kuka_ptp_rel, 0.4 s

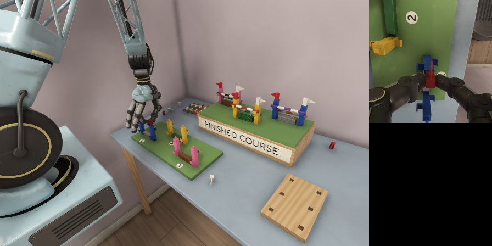R joints -10 32 25 123 -19 33 -131, 498 277 137, -8 1 -100, -100 1 8, 7, tips 0 -17 174, 30 102 174, 0 14 176, -30 95 176. Torso joints 500. Base. Camera 114 -432 544, 56 66 -50, 72 -69 -12

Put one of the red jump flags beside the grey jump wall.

PTP_REL {A1 -0.05, A2 0.32, A3 -0.07, A4 0.01, A5 -0.31, A6 -0.27, A7 0.24}
GRIP(0.0)
SET_thumb({thumb_x 0.0, thumb_y -4.2, thumb_z 2.5})
SET_middle({middle_x 0.0, middle_y 7.0, middle_z 4.5})
